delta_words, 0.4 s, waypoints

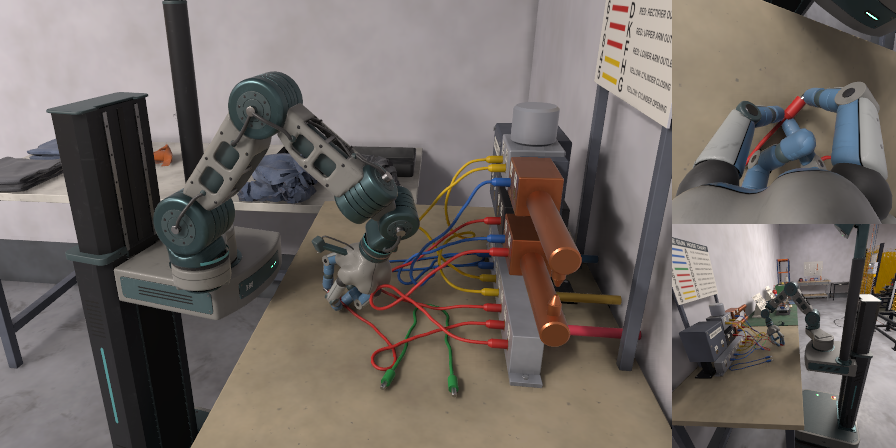R 2 578 1006, -35 86 38, 73 0 68, 3, tips 0 -12 158, 47 0 156, 0 10 156, 23 0 98. Base. Camera 601, -1 38 93, 100 2 0

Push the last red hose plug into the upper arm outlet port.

R near 2 tipaway 7 tipleft 6 close 3t500512494i499500501m500483490r500500501 B500500500
